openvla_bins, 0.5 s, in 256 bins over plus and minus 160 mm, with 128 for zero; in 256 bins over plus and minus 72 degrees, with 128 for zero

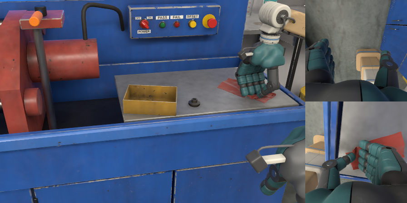R 372 -37 1079, -3 88 47, -41 -43 80, 9, tips 0 -15 175, 43 20 181, 14 20 181, -14 20 181, -43 20 181. L 241 201 500, -1 89 46, -20 -45 87, 156, tips 0 97 180, 43 -93 183, 14 -93 183, -14 -93 183, -43 -93 183. Camera 495, 1 -89 -46

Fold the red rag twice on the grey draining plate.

128 128 128 128 128 128 16 128 122 131 128 128 129 128 128 129 128 128 129 128 128 129 128 128 128 128 128 128 255 128 128 128 128 128 128 128 128 128 128 128 128 128 128 128
